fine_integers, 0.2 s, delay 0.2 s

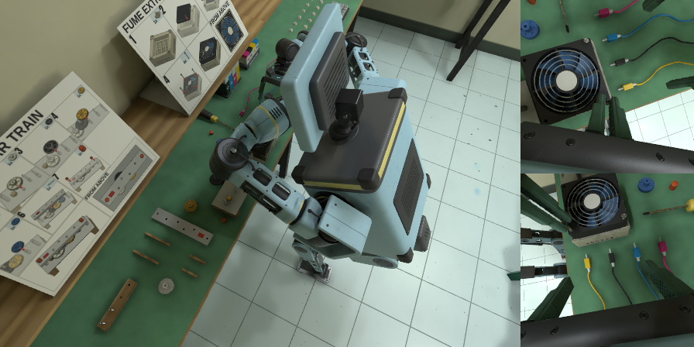R 451 -219 904, 1 50 -86, 100 0 1, 110. L 393 -112 900, 32 -19 -93, -50 -86 0, 8. Base. Camera 119 595 1892, 21 -43 -88, -90 -43 0
45102,-21909,90429,-19268,-19290,-5295,11000,39287,-11241,90033,28829,-7750,5632,777,0,0,0

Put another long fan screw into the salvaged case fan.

45104,-21917,90413,-19267,-19290,-5294,11000,39191,-11245,89239,28829,-7752,5631,0,0,-11,0
